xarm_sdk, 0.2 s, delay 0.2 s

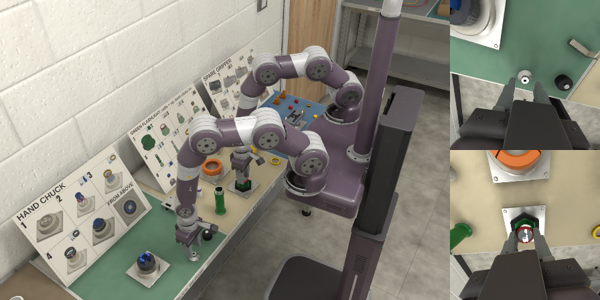R 366 11 57, -1 -1 -100, 0 -100 1, 35. L 367 394 54, -1 -1 -100, 0 -100 1, 40. Base. Camera -197 1077 1221, 39 -66 -64, -88 -48 -5
right.set_servo_cartesian([366.4, 11.0, 57.3, 179.7, 0.7, -0.1])
right.set_gripper_position(318)
left.set_servo_cartesian([366.7, 394.4, 54.3, 179.5, 0.4, -0.1])
left.set_gripper_position(364)
base.move(0.0, 0.0, 0.0)

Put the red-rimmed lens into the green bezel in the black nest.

right.set_servo_cartesian([366.6, 11.0, 51.3, 179.7, 0.7, -0.1])
right.set_gripper_position(298)
left.set_servo_cartesian([366.6, 394.6, 54.2, 179.6, 0.4, -0.1])
base.move(0.1, 0.2, 0.0)
